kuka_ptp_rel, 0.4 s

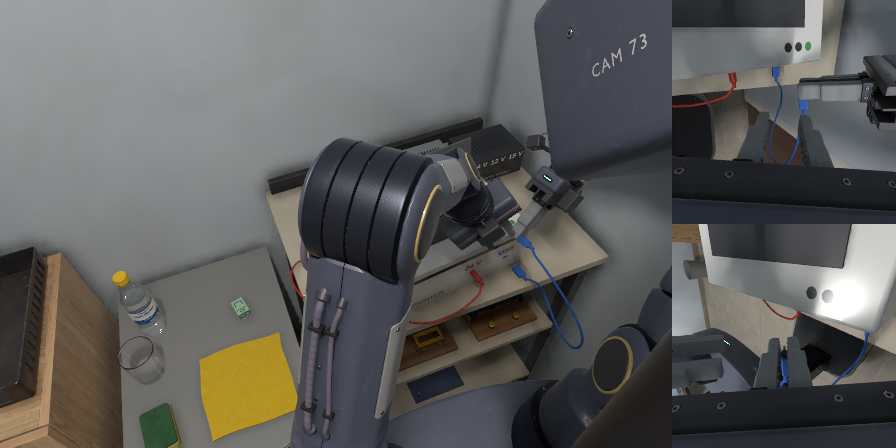R joints 29 26 9 100 13 71 -42, 397 -239 150, -16 66 -74, 23 -70 -68, 7. L joints -62 40 -24 103 39 33 14, 369 -176 193, 9 -54 -84, 0 -84 54, 29. Torso joints 505. Base. Camera -79 183 825, 67 -12 -74, -27 -96 -9

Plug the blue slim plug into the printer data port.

R: PTP_REL {A1 4.27, A2 0.50, A3 0.83, A4 4.05, A5 10.16, A6 -2.36, A7 -0.75}
R: GRIP(0.3)
L: PTP_REL {A1 -0.11, A2 0.04, A3 -0.01, A4 -0.06, A5 -0.02, A6 0.01, A7 0.13}
L: GRIP(29.1)
